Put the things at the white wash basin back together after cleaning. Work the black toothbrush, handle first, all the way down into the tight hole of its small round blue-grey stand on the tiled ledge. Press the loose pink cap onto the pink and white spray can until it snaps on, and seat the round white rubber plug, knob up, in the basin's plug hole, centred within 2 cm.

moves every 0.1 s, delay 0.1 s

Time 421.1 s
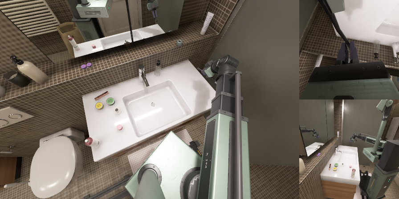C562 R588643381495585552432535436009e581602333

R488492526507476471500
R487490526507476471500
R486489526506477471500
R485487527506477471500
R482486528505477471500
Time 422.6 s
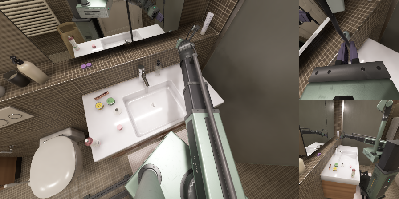C562 R555620425521539590596511473009e544601356

R489493508502494490500
R494496504501497495500
hold
R500499500500500500500
hold
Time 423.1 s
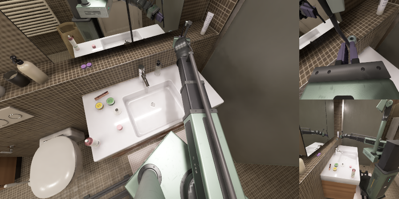C562 R551618428518534592598500481009e542601358

R500500500
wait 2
R503500511
R507500522
R508502529499500501500
R508502530498500501500
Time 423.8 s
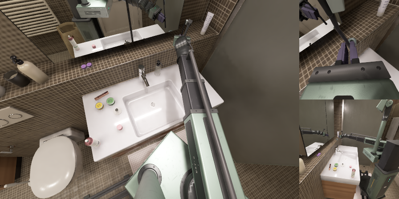C562 R553618434518534592598500481009e544601366

R507504526497500500500
R506506520496500501500
R503507512497500501500
R501506506497500500500
R500505503497500500500
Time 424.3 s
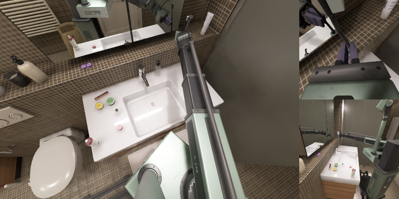C562 R556621445518540590598500481009e547601377

R500504502497500501500
R500504501497500501500
R500503501497500501500
R500503501
hold
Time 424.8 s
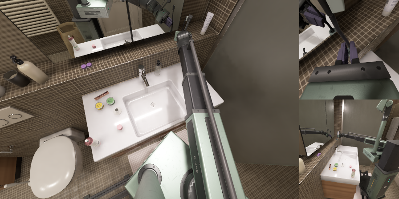C562 R556623446517544588598500481009e547601379

hold
R500502500500500500500
R500501499
hold
R500501499
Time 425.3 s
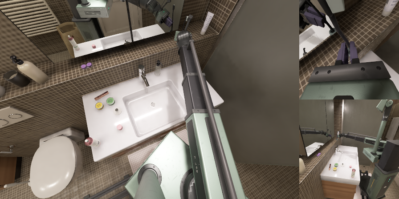C562 R556622446517543589598501481009e547601378

R499501498
R499502497
hold
R500502498
R499502497
R499502497498500500500
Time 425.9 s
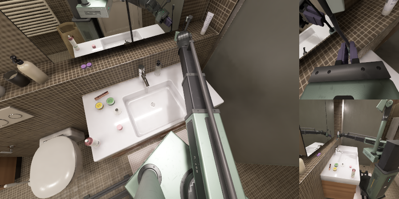C562 R556623445517543588598501481009e547601377

R500502499
R500502501498500500500
R500503502498500500500
R500503502498500501500
hold
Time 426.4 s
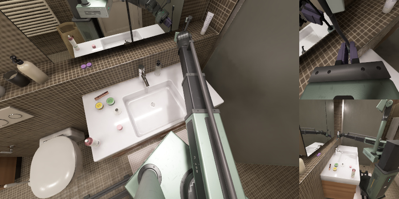C562 R555624445517546587598500481009e547601378

hold
hold
R500503501498500500500
R501506502496500500500
R501507502495500501500
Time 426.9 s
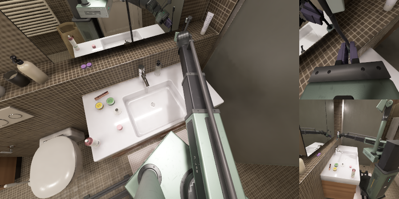C562 R556626445517550585598500481009e547601379

R500507502495500501500
R500505502496500501500
R500504501497500501500
hold
hold
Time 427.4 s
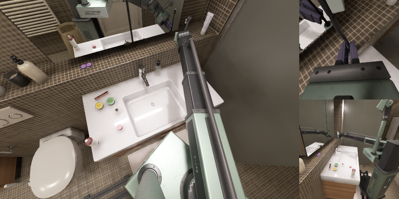C562 R556628446516554583598500481009e548601381

R500502501499500500525
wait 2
R500502501
R500501500499500500500
hold
R500500497
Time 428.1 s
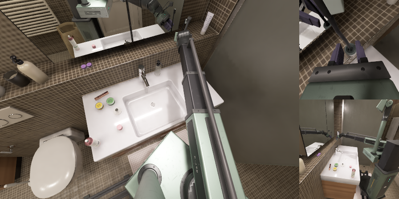C562 R556628446516555582598500481034e548601381

R497499484501500500500
R492498469501499500500
R485500456500499501500
R479503449498500502500
R474506447496500503500
